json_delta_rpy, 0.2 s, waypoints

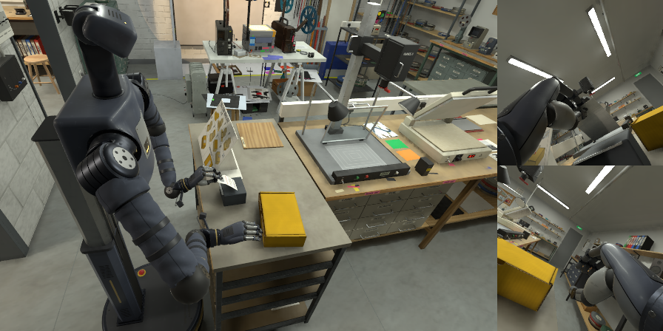R 473 -148 994, 80 5 -60, 60 -7 80, 36, tips 15 22 124, 21 72 125, 4 73 125, -12 73 122, -27 75 110. L 377 170 1006, 98 4 -21, -21 -1 -98, 0, tips 15 -44 123, 22 -53 125, 1 -52 125, -12 -46 119, -27 -48 109. Base. Camera 261 -765 1860, 20 75 -63, 98 -20 8

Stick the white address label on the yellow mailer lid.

{"right": {"position": {"x": 0.0, "y": -0.1, "z": 0.0}, "thumb": {"thumb_x": 0.1, "thumb_y": 0.1, "thumb_z": 0.0}, "index": {"index_x": 0.2, "index_y": -0.3, "index_z": -0.1}, "middle": {"middle_x": 0.0, "middle_y": 0.5, "middle_z": 0.7}, "ring": {"ring_x": 0.0, "ring_y": 0.2, "ring_z": 0.0}, "little": {"little_x": -0.1, "little_y": 0.1, "little_z": 0.0}}, "left": {"position": {"x": 11.9, "y": -7.1, "z": 10.9}, "rotation": {"roll": 0.0, "pitch": 0.0, "yaw": -1.0}, "thumb": {"thumb_x": 5.0, "thumb_y": -30.0, "thumb_z": -17.0}, "index": {"index_x": -3.1, "index_y": 20.3, "index_z": -10.1}, "middle": {"middle_x": 4.3, "middle_y": 11.4, "middle_z": -6.1}, "ring": {"ring_x": -0.3, "ring_y": -0.5, "ring_z": 0.3}, "little": {"little_x": 0.1, "little_y": 0.1, "little_z": -0.1}}, "base": {"forward": -0.1, "left": 0.0, "turn_left": 0.0}}
